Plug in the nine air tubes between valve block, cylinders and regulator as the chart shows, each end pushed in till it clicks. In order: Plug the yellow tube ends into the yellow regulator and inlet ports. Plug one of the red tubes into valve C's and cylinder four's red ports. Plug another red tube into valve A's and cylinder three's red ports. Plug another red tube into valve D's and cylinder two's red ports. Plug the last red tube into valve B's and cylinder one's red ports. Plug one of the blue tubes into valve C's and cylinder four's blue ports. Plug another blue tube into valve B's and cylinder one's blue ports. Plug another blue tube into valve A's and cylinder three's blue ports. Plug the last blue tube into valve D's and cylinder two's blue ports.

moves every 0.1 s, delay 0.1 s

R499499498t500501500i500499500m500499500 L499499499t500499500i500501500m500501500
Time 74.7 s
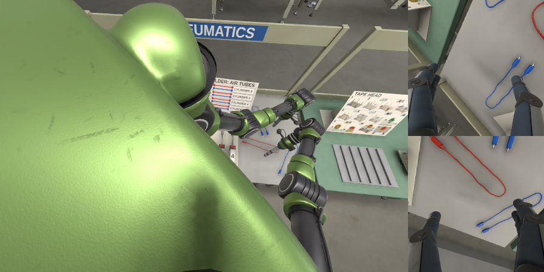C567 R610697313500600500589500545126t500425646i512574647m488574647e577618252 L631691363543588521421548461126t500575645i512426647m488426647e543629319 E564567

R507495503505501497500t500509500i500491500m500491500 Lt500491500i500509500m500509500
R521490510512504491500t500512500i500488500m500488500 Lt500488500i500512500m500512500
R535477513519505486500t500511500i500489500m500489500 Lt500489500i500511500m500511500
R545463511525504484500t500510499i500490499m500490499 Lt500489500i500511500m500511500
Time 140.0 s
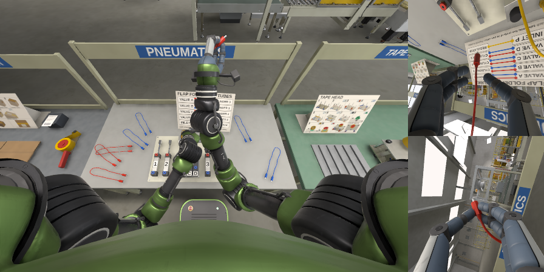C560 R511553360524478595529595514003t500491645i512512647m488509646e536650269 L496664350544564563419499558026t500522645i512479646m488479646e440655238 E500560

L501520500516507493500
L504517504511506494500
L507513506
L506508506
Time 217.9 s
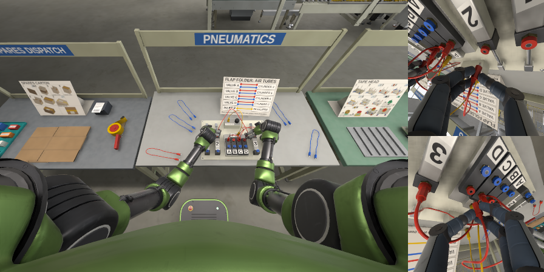C560 R576704371454588515432476431000t500492643i512514647m488503644e563652268 L524703378557570543423527558003t500511644i512490647m488492646e460651270 E500560

R500514499 L498514500
R499510499 L498511499
R499507499500500500500 L499508499
R499506499 L499506499
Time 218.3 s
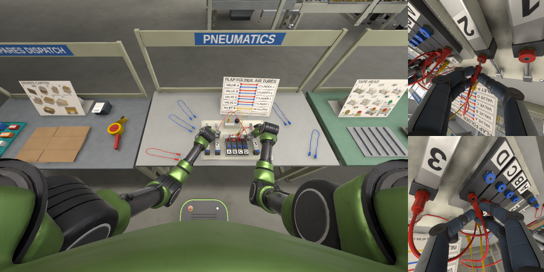C560 R576709370455588514432476431000t500492643i512514647m488503644e563652268 L523709378558571539424531557003t500511644i512490647m488492646e461650272 E500560

R499506499 L499506499
R499507500 L499507500
R499508500 L499509500
R498510500 L499510500
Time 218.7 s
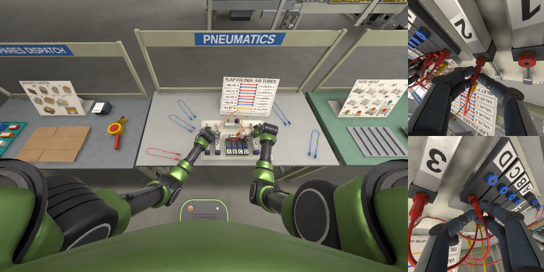C560 R576711371455588514432476431000t500493642i512514647m488502644e563652269 L523711379558571540424531557002t500511644i512490647m488492646e461650273 E500560

R498511500 L499512500
R498512500 L499513500
R499513500 L499514500
L499511500
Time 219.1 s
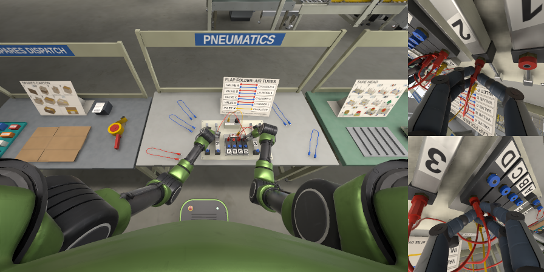C560 R576713372455588514432476431000t500493642i512515647m488502644e564652271 L524713380559571540424531557002t500510643i512489647m488492646e462649275 E500560

R498509499
hold
hold
R498506499t500505499i500492498m500497499 L498508499t500490496i500514495m500510496
